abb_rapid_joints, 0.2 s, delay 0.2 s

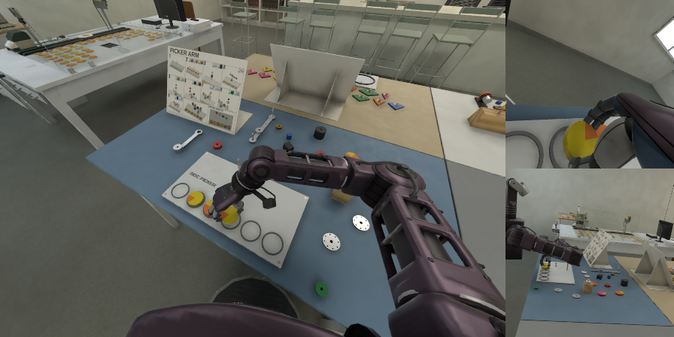R joints 74 16 -88 112 91 -60 -27, 314 119 54, -1 0 -100, -47 88 0, 44, tips 13 10 104, 20 67 105, 5 67 105, -9 35 47, -18 35 43. Torso joints 636. Base. Camera 126 13 512, 62 12 -78, 19 -98 0
MoveAbsJ [73.6,16.5,-87.5,111.7,90.9,-60.0,-27.3], vmax, fine, tool0;
g_MoveTo 44.4;
Set_thumb [12.6,10.2,104.4];
Set_index [20.1,67.0,105.3];
Set_middle [5.2,67.4,105.2];
Set_ring [-8.6,35.4,47.1];
Set_little [-18.2,34.8,42.8];
Set_torso [636.1];
Set_base [0.0,0.0,0.0];

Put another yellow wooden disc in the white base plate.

MoveAbsJ [72.6,16.7,-88.1,111.2,89.9,-59.5,-28.1], vmax, fine, tool0;
g_MoveTo 29.9;
Set_thumb [13.9,28.8,101.5];
Set_index [19.1,57.5,104.3];
Set_middle [5.1,56.9,103.0];
Set_ring [-8.7,35.6,46.8];
Set_little [-17.6,34.0,43.6];
